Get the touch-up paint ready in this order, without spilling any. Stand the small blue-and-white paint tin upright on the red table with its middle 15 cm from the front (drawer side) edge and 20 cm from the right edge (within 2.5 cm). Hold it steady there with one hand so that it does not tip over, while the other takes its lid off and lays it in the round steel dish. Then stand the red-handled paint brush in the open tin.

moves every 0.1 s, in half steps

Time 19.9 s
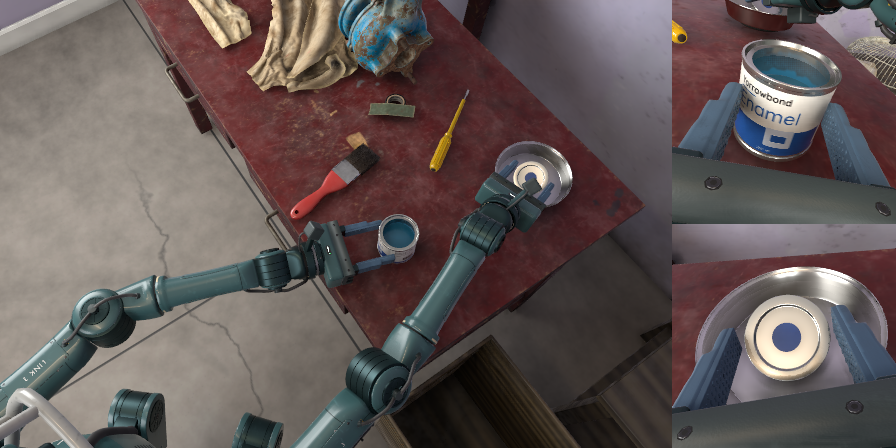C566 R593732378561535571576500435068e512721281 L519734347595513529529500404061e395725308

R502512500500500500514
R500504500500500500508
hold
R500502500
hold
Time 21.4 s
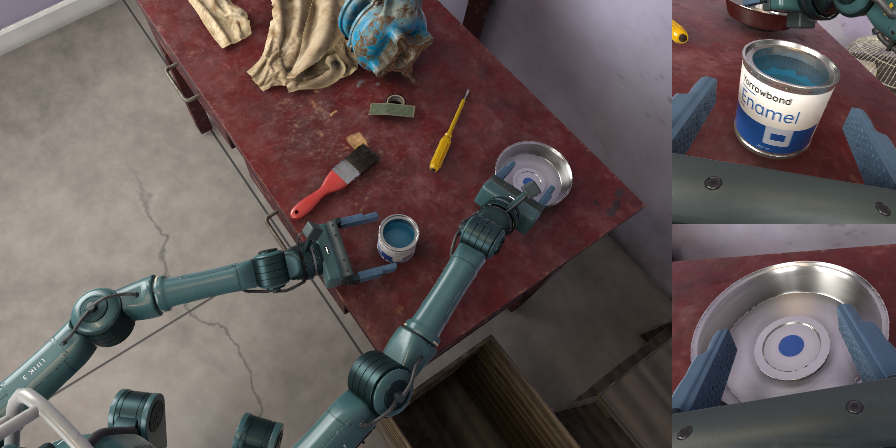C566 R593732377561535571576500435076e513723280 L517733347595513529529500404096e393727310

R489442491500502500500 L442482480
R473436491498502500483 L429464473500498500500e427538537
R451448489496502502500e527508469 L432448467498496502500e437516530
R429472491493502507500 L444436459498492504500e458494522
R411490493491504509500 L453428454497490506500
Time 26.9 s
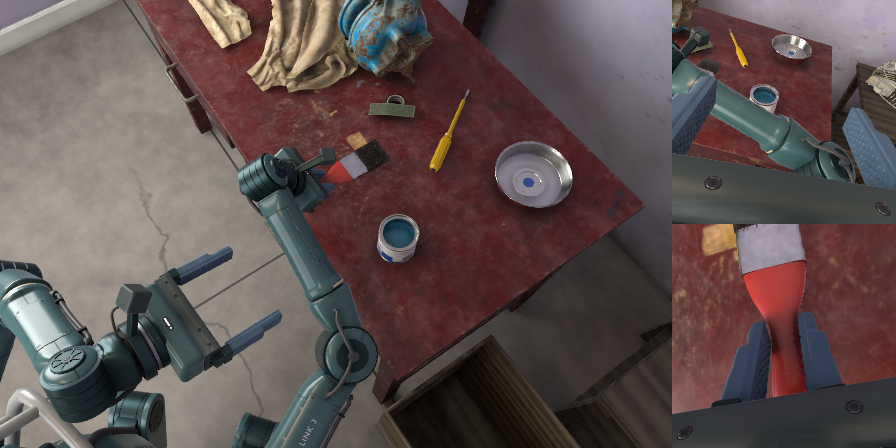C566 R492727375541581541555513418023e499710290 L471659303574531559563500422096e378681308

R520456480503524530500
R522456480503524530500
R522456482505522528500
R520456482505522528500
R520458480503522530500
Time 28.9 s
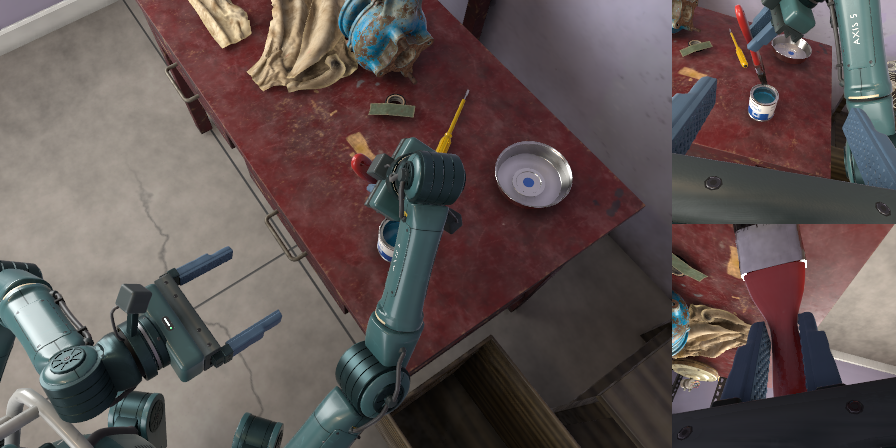C566 R515690354475584547444527422023e509695278 L471659303574531559563500422096e378681308

R522496484505522528500
R521496484505522530500
R522496484503522530500
R522498484503522530500
R523498486503522528500
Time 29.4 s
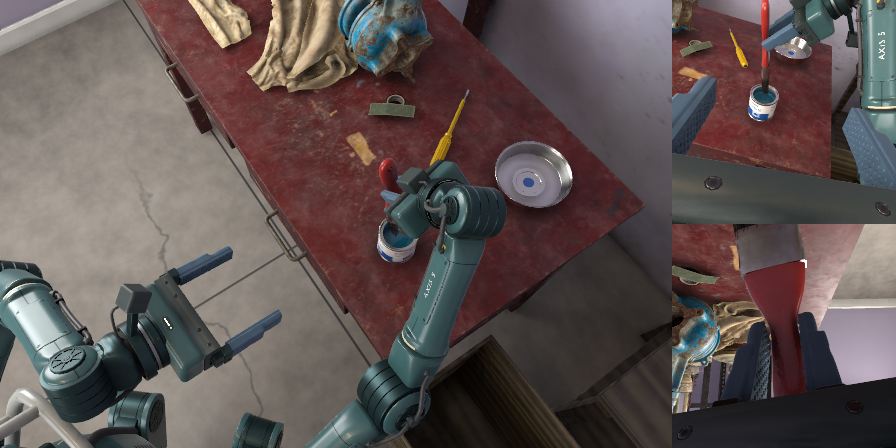C566 R521689350464574557424512437023e517702272 L471659303574531559563500422096e378681308

R521496486505520526500
R515496490502514520500
R511498493501510514500
hold
hold
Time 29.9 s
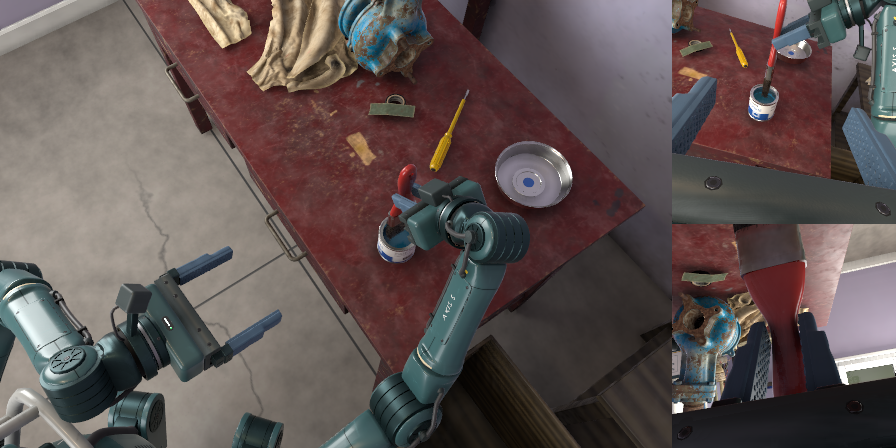C566 R525688347460567563415500447023e521707269 L471659303574531559563500422096e378681308

hold
R500506502500500500500
R502512502
R504524504502500502500
R504534504
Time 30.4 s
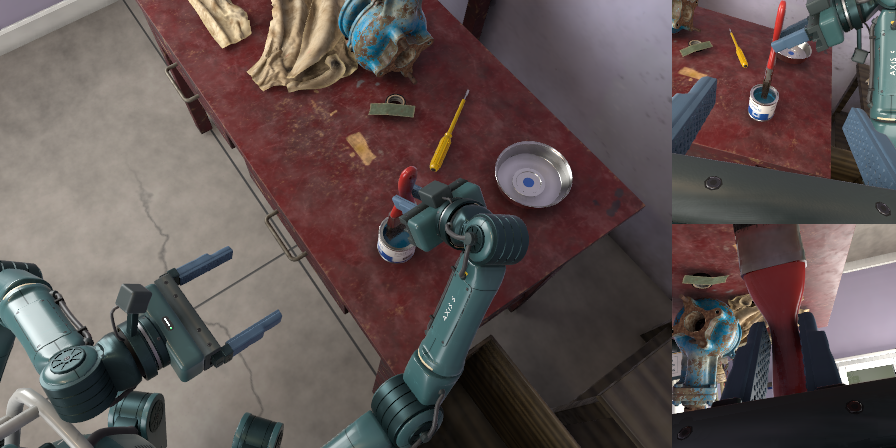C566 R525691348460566563415500447023e522709268 L471659303574531559563500422096e378681308

R502546502
R500550500
R500550500
R502550500
R500542498
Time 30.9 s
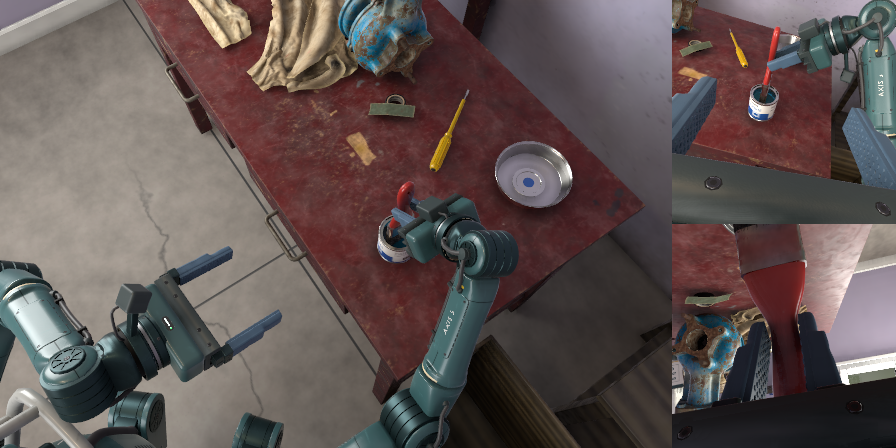C566 R525704348460566564415500447023e525720264 L471659303574531559563500422096e378681308

R500532500
R500520500
R500512500
hold
hold
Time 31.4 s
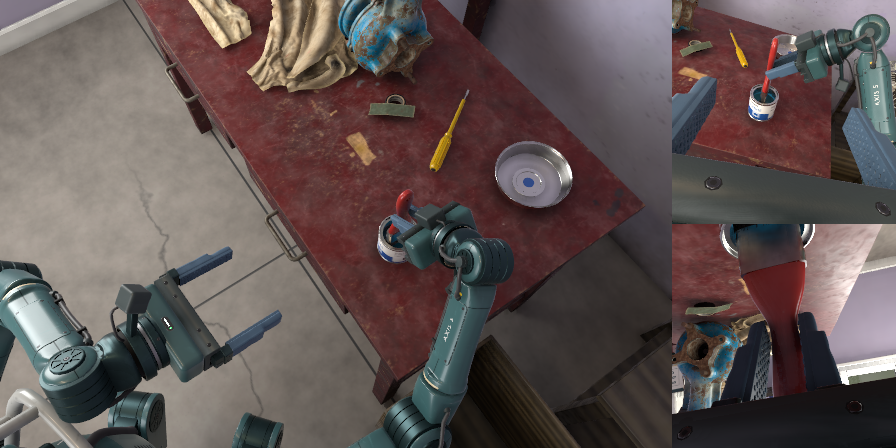C566 R525709348460566564416500447023e526723262 L471659303574531559563500422096e378681308

hold
R500504500498500500525
hold
hold
hold
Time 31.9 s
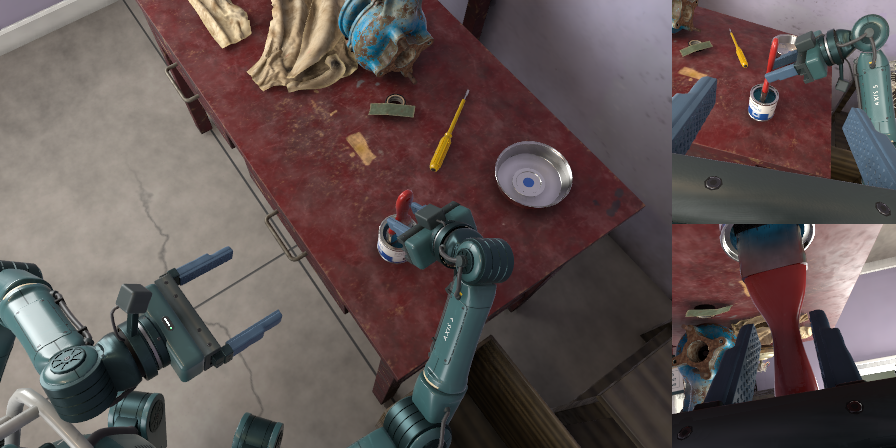C566 R525709348460566563415500447043e526724262 L471659303574531559563500422096e378681308

hold
hold
R504496496500500500522
R507488489
R516474476
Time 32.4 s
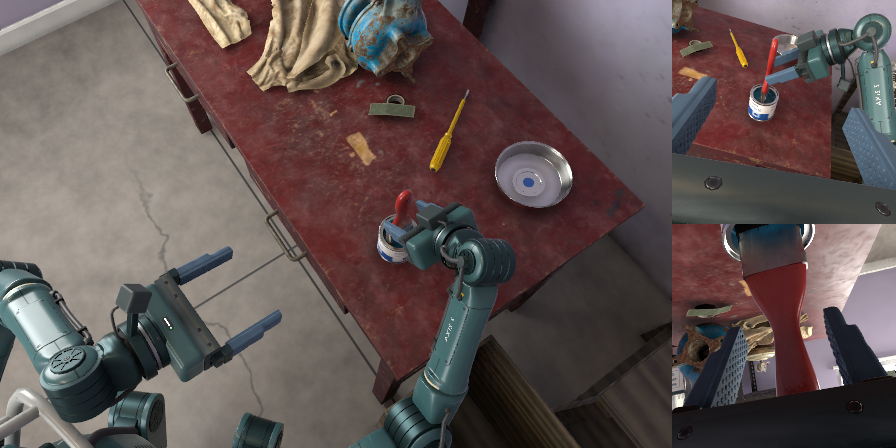C566 R526708347460566563415500447062e526723262 L471659303574531559563500422096e378681308

R524458463
R530442455e502468496
R527430453e501454492
R526424455e501440488
R526422457500500498500e498430484
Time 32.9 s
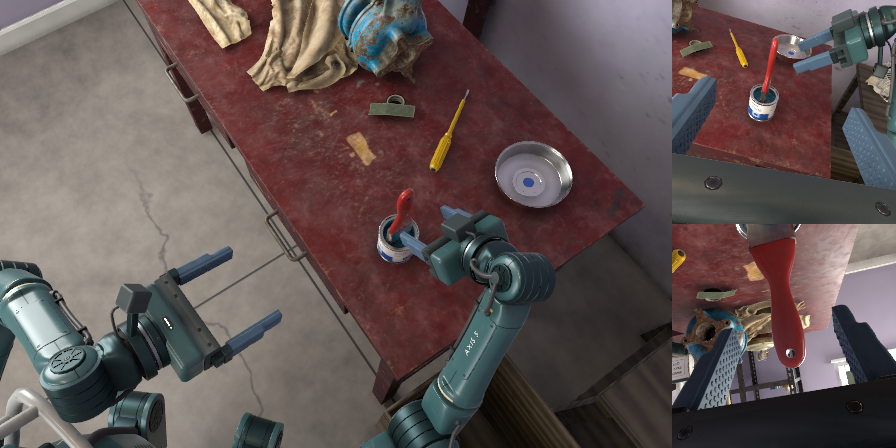C566 R533693336460566563415499447070e527712259 L471659303574531559563500422096e378681308

R523432464e496434482
R518450474e495450486
R511472487
R504490496
hold
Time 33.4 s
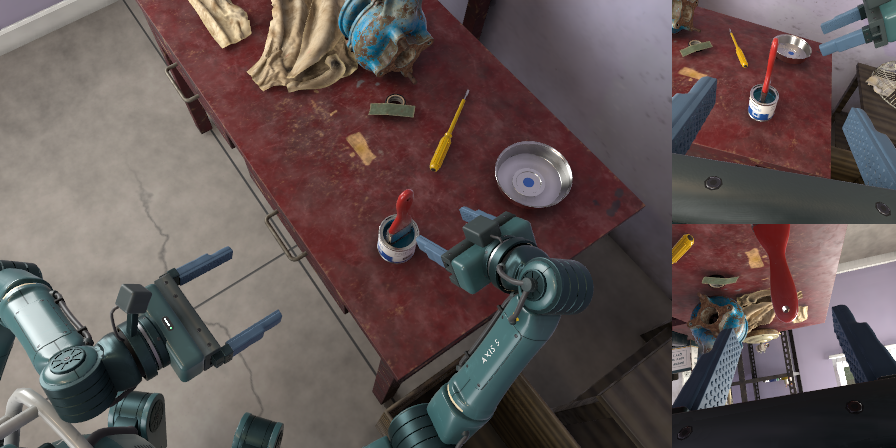C566 R537681330460566563415500447070e526701257 L471659303574531559563500422096e378681308

hold
hold
hold
hold
hold
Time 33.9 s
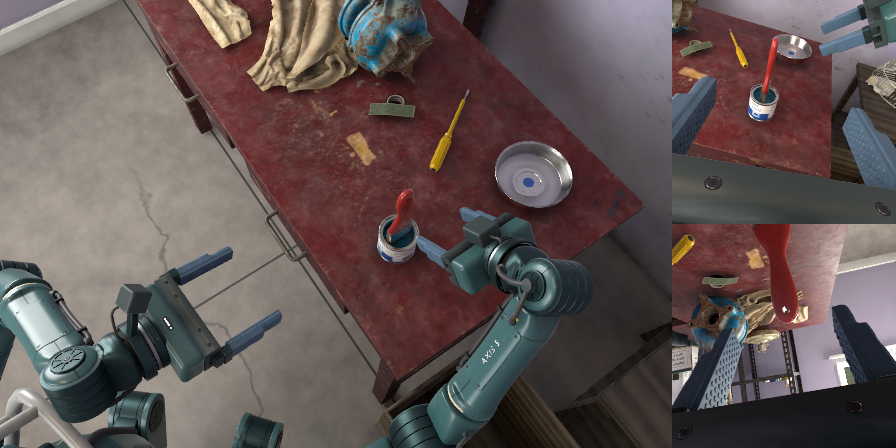C566 R537681330460566563415500447070e526701257 L471659303574531559563500422096e378681308

hold
hold
hold
hold
hold
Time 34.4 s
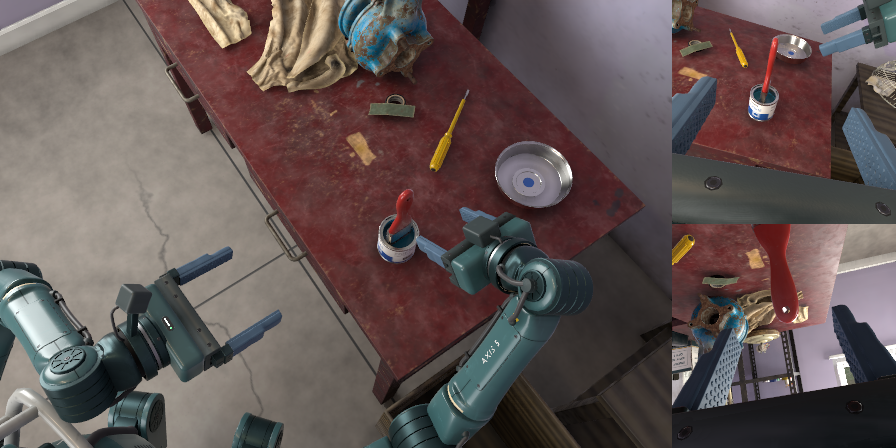C566 R537681330460566563415500447070e526701257 L471659303574531559563500422096e378681308

hold
hold
hold
hold
hold
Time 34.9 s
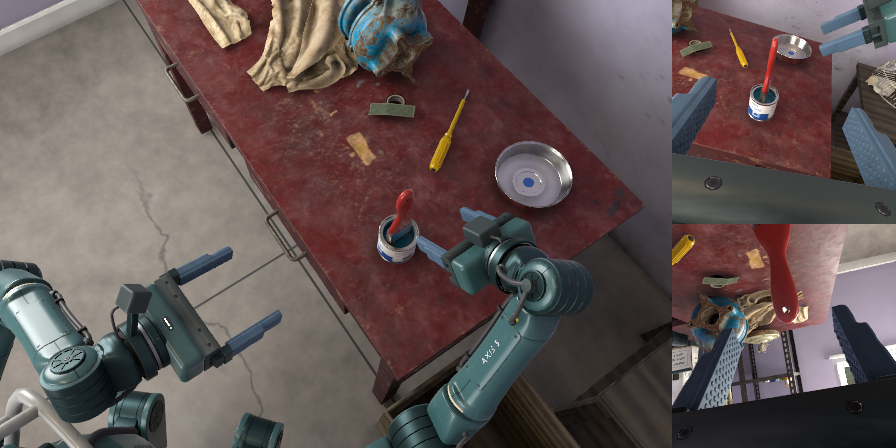C566 R537681330460566563415500447070e526701257 L471659303574531559563500422096e378681308

done
